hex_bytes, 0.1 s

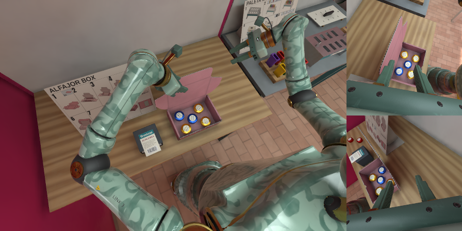R 282 532 490, -70 71 2, 6 2 100, 50. L 43 492 316, 53 80 29, 49 0 -87, 44. Base. Camera 1636, 3 93 36, 100 -3 0

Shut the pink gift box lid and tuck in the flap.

80E82C83889386D77C8C57787707967C28C781B9A6800800800
